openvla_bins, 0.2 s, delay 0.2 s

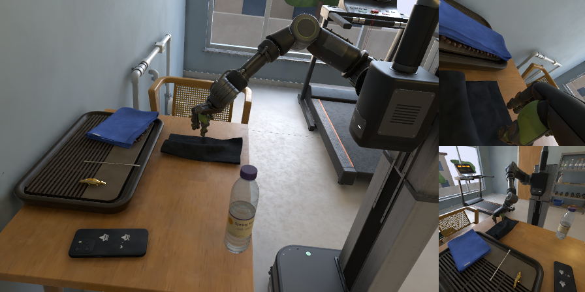R -71 -60 1148, -10 84 53, -52 -50 69, 34, tips 16 24 113, 25 73 114, 7 77 114, -12 47 63, -26 44 58. Camera 621, 9 -85 -52

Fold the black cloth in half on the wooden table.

120 129 127 126 148 140 106 128 128 128 128 128 128 128 128 128 128 128 128 128 128 128
